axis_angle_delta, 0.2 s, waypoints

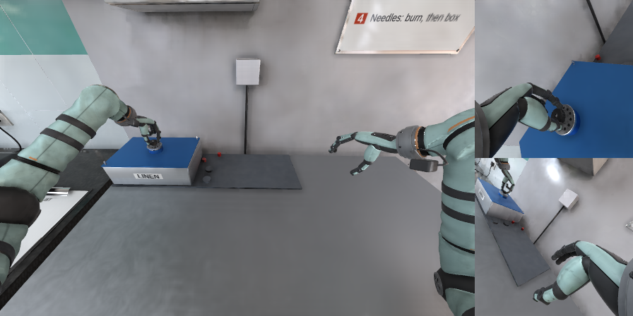R 514 -269 188, 20 26 -94, 86 41 30, 62, tips 13 2 105, 18 77 105, 3 77 105. L 679 329 141, 0 0 -100, -97 25 0, 6, tips 3 -25 106, 23 -51 105, 6 -37 58. Base. Head 1 27. Camera 178 2 447, 79 2 -61, 2 -100 0

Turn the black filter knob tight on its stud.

right position: 0.1 0.0 0.0; gripper: 6.2; middle: 0.0 0.1 0.0
left position: 0.1 0.0 -0.1; rotation: -0.74 -0.25 -0.62 0.1; gripper: 0.3; thumb: -0.6 -0.3 -0.1; index: 0.4 -0.1 0.0; middle: 0.0 0.0 0.0
base: 0.0 0.0 0.0
head: 0.1 0.1
